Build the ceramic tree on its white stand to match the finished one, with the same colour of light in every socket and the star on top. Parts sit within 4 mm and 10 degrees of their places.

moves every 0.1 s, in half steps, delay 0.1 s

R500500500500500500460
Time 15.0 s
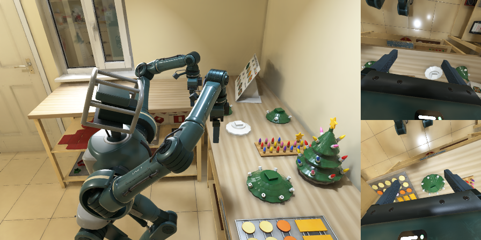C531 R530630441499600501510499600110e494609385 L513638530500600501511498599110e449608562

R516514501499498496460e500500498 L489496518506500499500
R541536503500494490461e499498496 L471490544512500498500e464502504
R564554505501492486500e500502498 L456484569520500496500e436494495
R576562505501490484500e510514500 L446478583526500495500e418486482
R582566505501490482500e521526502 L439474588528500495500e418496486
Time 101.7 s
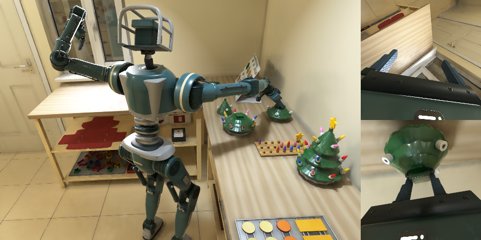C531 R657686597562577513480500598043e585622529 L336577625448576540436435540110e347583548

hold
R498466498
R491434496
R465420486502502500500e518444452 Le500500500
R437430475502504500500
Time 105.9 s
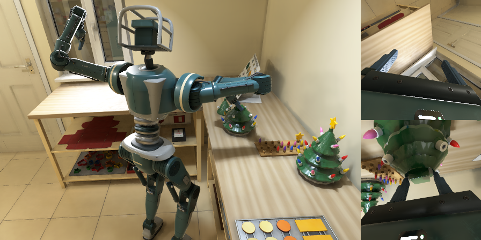C531 R585671568564577504494500600060e590609506 L336577625448576540436435540110e347584548

R508452486500504502500
R521454472501510504466
R544484449503518508500
R561516432504524509500
R567534423504526511500
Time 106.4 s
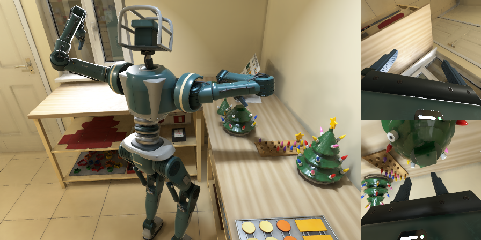C531 R592663560561579500503498600045e590607497 L336577625448576540435435540110e347584548

R565536423504526511500
R566534425504526511500
R566534425504526509500
R564536426504526509500
R564538426504526509500
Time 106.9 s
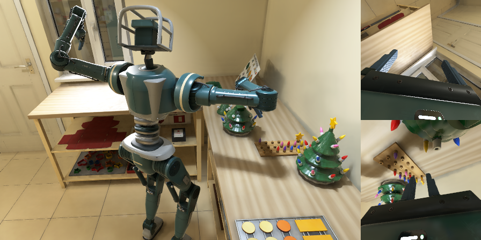C531 R610673540551586489528496596026e586613474 L336577625448576540435435540110e347584548

R562536426504526511500
R562536426504528511500
R562536428504528511500
R565538429504526509500
R565538429504526509500
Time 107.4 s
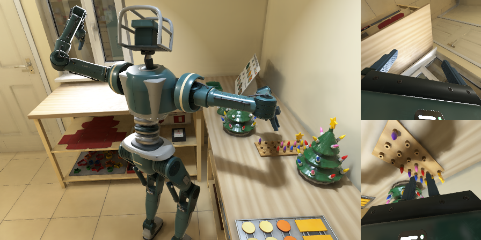C531 R627683520537591481551497586026e581616463 L336577625448576540436435540110e347584548

R563536432504526509500
R553536442504522509500
R540534454503516508500
R523530471501510504500
R510524488
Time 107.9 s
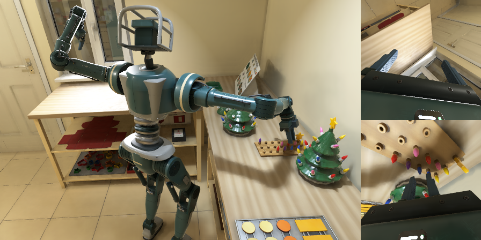C531 R640692505526594478567499574026e581616463 L336577625448576540436435540110e347584548

R502514498
hold
hold
hold
R500514498502500500500
R500526498
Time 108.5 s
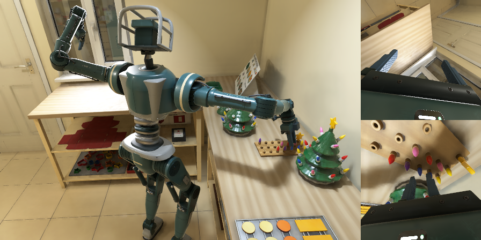C531 R641695504525594477568500573026e582616464 L336577625448576540436435540110e347584548

R500530498
R500526500
R500520498
R498512500
hold
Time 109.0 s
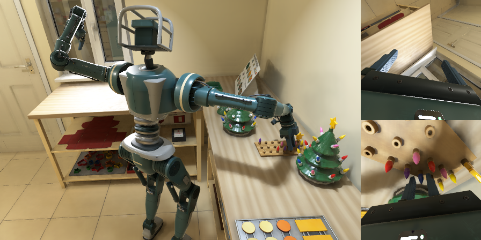C531 R641702503525594478568499573026e583617466 L336577625448576540436435540110e347584548

hold
R500500500500500500482
hold
hold
hold
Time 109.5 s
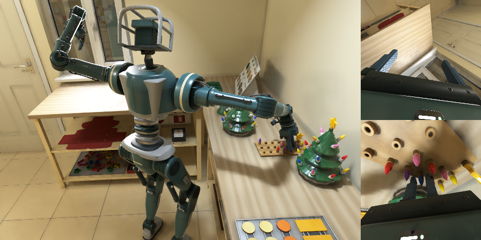C531 R641703503525594478568499573017e583617466 L336577625448576540436435540110e347584548

hold
hold
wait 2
R500484500
R498466500
R489448506502504500500
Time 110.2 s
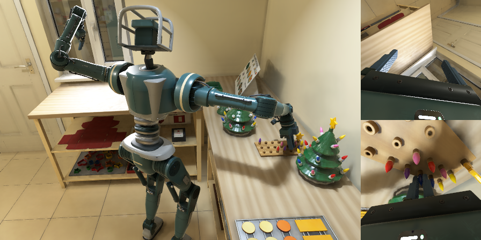C531 R641700503525594478568499573011e582617466 L336577625448576540436435540110e347584548

R476438514504510499500
R450446529510520498500
R426460542516528497500
R417468549518532497500
R417470556516532497500
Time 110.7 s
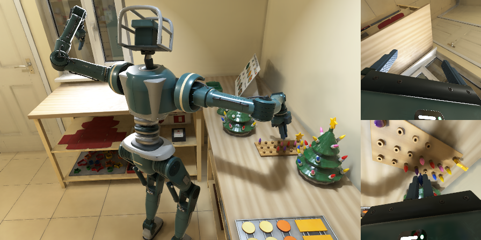C531 R629687511524596483579491561011e579616459 L336577625448576540436435540110e347584548

R419472557516534497500
R419474555518534497500
R416474554518532497500
R414476552518532497500
R416474554518532497500
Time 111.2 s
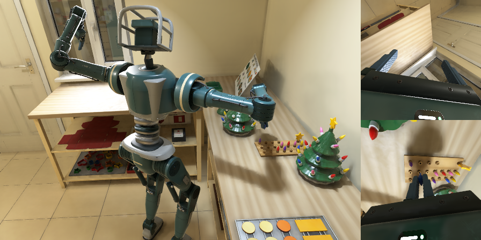C531 R606679525524597491593480532011e578615458 L336577625448576540436435540110e347584548

R418474553518534497500
R420472555518534497500
R420472555518532497500
R418472551518532497500e523490549
R418472551518532497500e525484559 Le500498498
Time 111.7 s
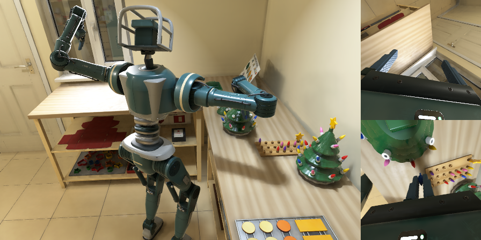C531 R584672540526597499597474499011e582615465 L336577625448576540436435540110e347584548

R425476548516530497500e524482567
R434484542514526498500
R459500530508518501500
R485516517504508501500
R499516506
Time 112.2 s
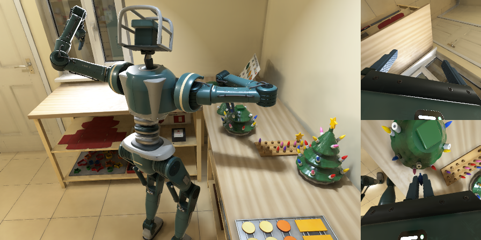C531 R568668551528596505593473475011e588611481 L336577625448576540436435540110e347583548

hold
hold
hold
R505510503
R512520508
R512522508
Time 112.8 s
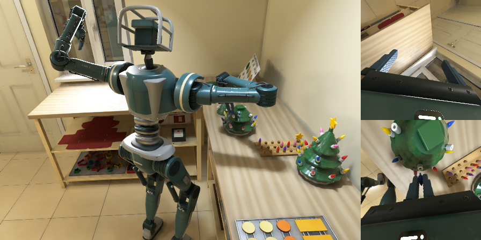C531 R569671551528596505593474475011e588612482 L336577625448576540436435540110e347583548

R509520506
R505516507
R505514507
R505514505
R505510503
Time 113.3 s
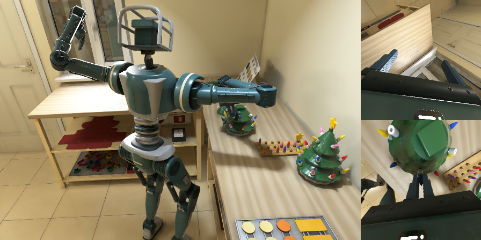C531 R571676553528596505593474475011e589613484 L336577625448576540436435540110e347583548

R502506502
hold
hold
R500502500500500500511
hold
hold
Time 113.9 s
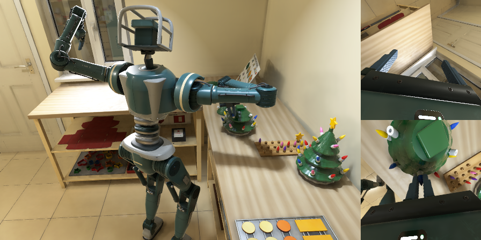C531 R571677554528596505593474475016e589614484 L336577625448576540436435540110e347583548

hold
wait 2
R495484495
R491468485
R499456474498500500500
R514458465496498503504
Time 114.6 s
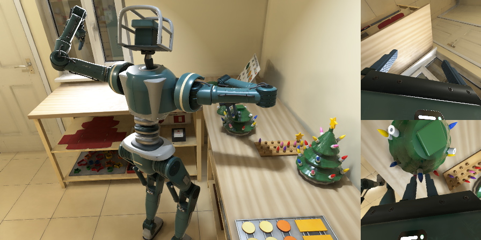C531 R570674552528596505593474475022e589613483 L336577625448576540436435540110e347583548

R538486452493494507500
R561518442492490510500
R572532438490490512500
R574530438490490512500
R572532438490490510500
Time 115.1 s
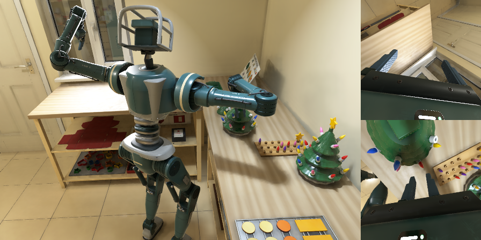C531 R582672539522598501596479482026e582614465 L336577625448576540436435540110e347583548

R570536439490490510500
R568536437490490510500
R568534437490490510500
R570534439490490510500
R571534441492490510500e495506495
